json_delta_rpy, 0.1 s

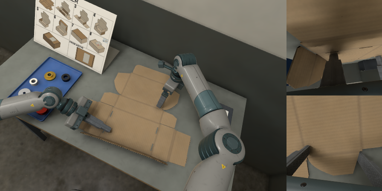R 762 -286 15, -2 3 -100, 92 -39 -3, 128. L 522 -55 19, -9 -86 -50, 99 -11 0, 0. Camera 266 -156 806, 51 -2 -86, 20 -97 14

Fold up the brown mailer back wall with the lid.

{"right": {"position": {"x": 0.0, "y": -0.8, "z": 1.1}, "rotation": {"roll": 1.9, "pitch": -0.8, "yaw": 0.0}}, "left": {"position": {"x": 0.0, "y": 0.1, "z": 0.0}}}
